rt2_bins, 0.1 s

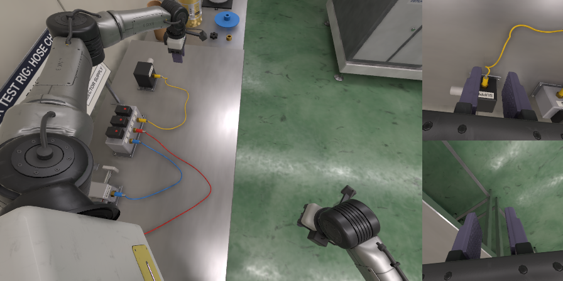R 440 -63 177, 5 2 -100, 43 -90 0, 34. L 438 698 181, -4 3 -100, -64 -77 0, 31. Base. Head 58 64. Camera 193 53 769, 23 37 -90, 85 -53 0

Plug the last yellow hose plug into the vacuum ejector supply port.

1 128 128 128 128 128 128 164 128 128 128 128 128 128 172 128 128 128 128 128
